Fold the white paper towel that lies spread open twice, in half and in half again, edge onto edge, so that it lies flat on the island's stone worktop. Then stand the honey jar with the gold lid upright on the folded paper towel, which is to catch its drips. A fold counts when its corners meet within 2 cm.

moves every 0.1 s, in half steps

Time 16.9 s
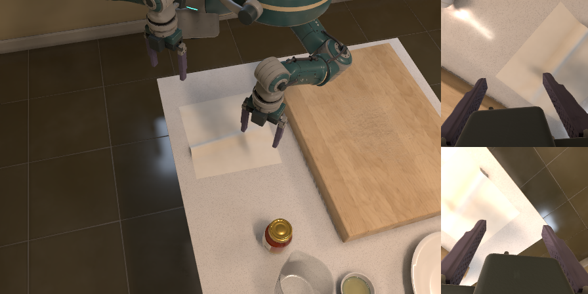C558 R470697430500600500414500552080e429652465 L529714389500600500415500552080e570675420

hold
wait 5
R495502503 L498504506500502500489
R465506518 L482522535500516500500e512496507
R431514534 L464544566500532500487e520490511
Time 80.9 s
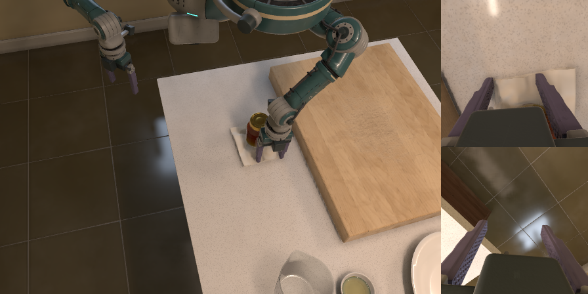C558 R430739451500600500415500552077e398677497 L542756397500600501402500481060e575659422

L504500498
L509472495
L516446493500504500497
L521442494497518503496
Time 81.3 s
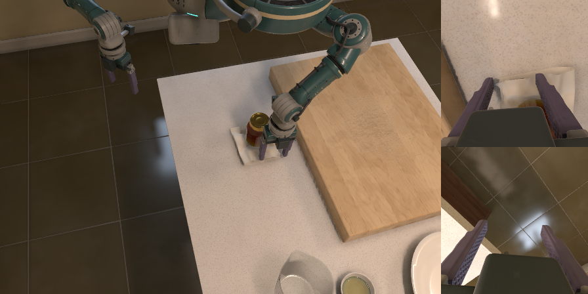C558 R430739451500600500415500552077e398677497 L544749396499600500402499483060e579660425

L519454495496536505506e551578564
L518474499495556506500e536598560
L520486501494572508497e523584554
L527492501491580508500
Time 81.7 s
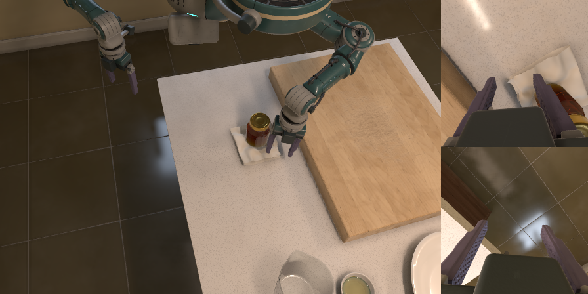C558 R430739451500600500415500552077e398677497 L548744396493600498403494522053e588676437

L527494501491580508500
L523496506490580510500
L518498509487578513500
L512500520482578516500
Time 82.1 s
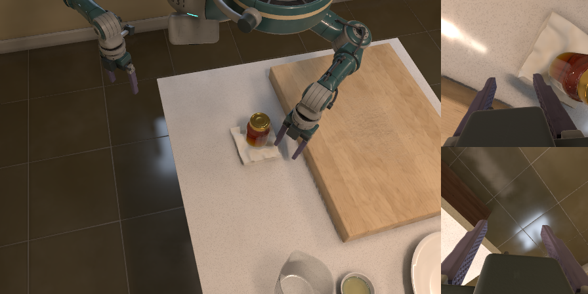C558 R430739451500600500415500552077e398677497 L552743397483598496428490569053e590683446

L505502529478574521507
L500504538477572522500
L498506544478566521513
L488508552483548515500
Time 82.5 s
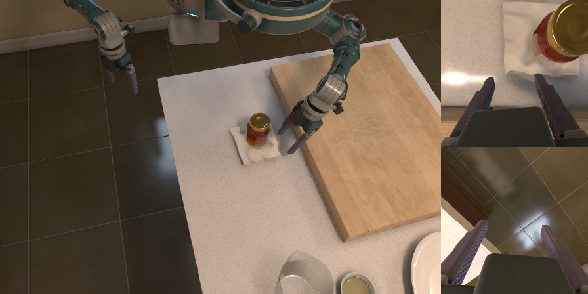C558 R430739451500600500415500552077e398677497 L552744403468594493464495593057e591690459

L479508560490530510514e490530564
L471512561e486528558
L467514553499506502500
L471522536
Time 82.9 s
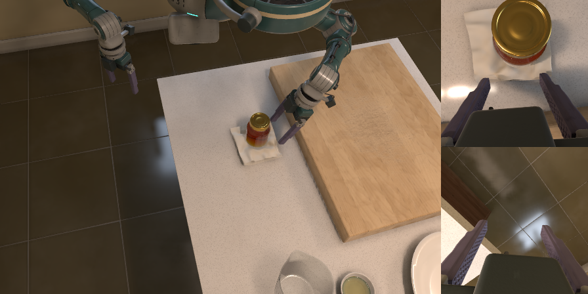C558 R430739451500600500415500552077e398677497 L546746416463593493477498597071e589695471

L476528517
L484534507
L492536504
L499530504
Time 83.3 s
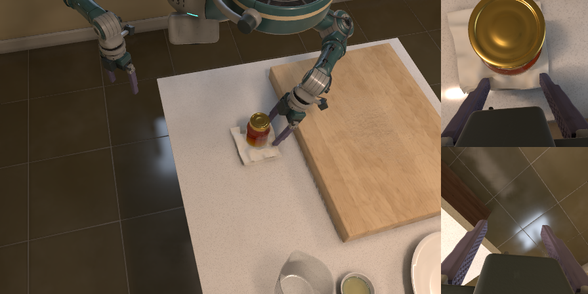C558 R430739451500600500415500552077e398677497 L544753417463593493478498597071e587697472

L502522504
hold
L503500500
L510474498
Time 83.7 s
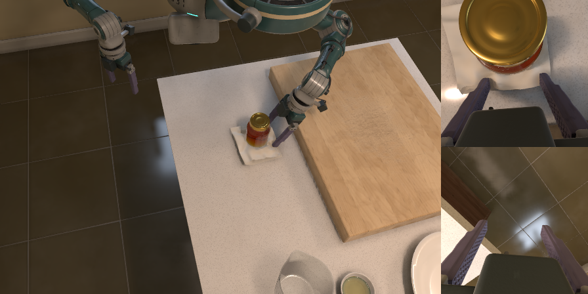C558 R430739451500600500415500552077e398677497 L544754418463593494478498597071e587697473

L519448495500500500505
L524430489501500496500e506494487
L525426482501500493500e504498473
L523422475502500488500e509488454
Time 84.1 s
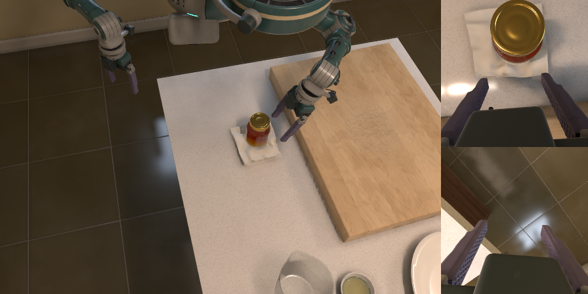C558 R430739451500600500415500552077e398677497 L549741415466594493477499597076e588696471

L524420470503500487504
L524418468504500485500
L521424468504500485500
L515448479
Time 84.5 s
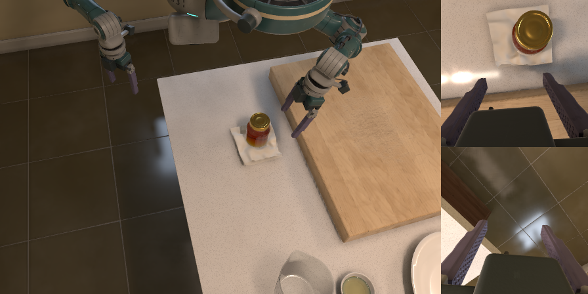C558 R430739451500600500415500552077e398677497 L553726409475597496477499597080e591689459

hold
hold
hold
hold
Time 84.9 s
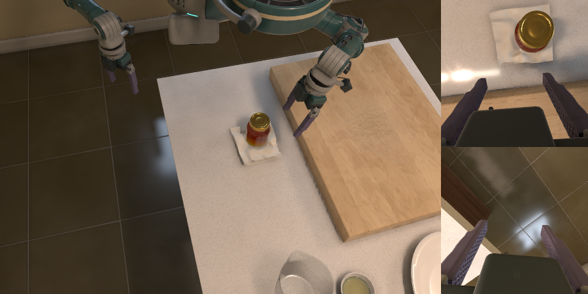C558 R430739451500600500415500552077e398677497 L553724409476597496477498597080e591688457

L471508520498500509500
L446518538496500520500
L432532543495500522500
L436542528497500516500
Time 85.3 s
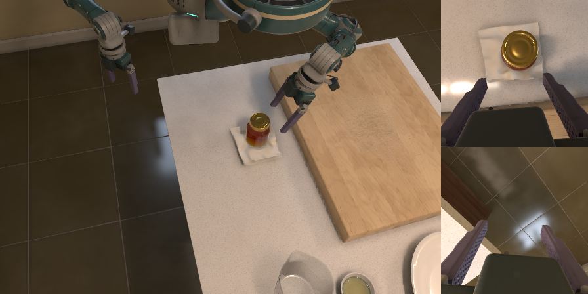C558 R430739451500600500415500552077e398677497 L544729415466594493477498597080e590693463

L444550512498500509500
L452556499
L461560494
L468558492
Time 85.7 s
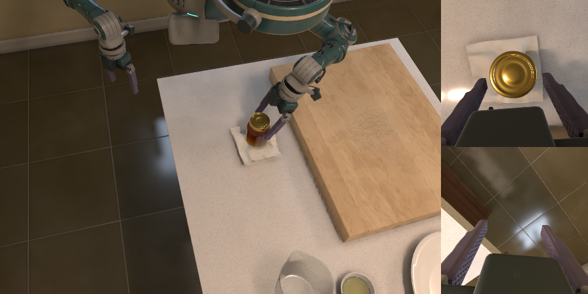C558 R430739451500600500415500552077e398677497 L534740415463593493477498597080e588696464

L474556494
L477552497500500500500
L486534499
hold
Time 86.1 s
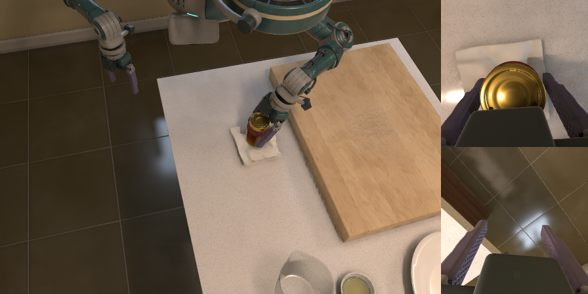C558 R430739451500600500415500552077e398677497 L530749414463593493477498597080e586699462

hold
L500500500500500500478
L500500500
hold
hold
